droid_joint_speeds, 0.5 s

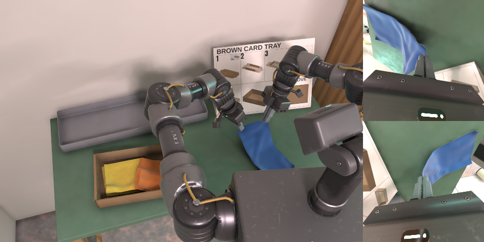R joints 90 6 -108 56 -69 30 35, 591 -62 108, -22 28 -94, -93 -34 12, 2. L joints 86 15 -106 76 -52 15 100, 578 39 78, -5 -43 -90, 80 52 -29, 2. Torso joints 809. Base. Camera -242 295 1203, 61 -2 -79, -6 -100 -2

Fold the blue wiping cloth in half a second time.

[0.07, 0.03, -0.07, 0.19, 0.06, 0.07, -0.45, 1.00, 0.00, 0.00, 0.00, 0.00, 0.00, 0.00, 0.00, 1.00, 0.000, 0.000, 0.000, 0.000]
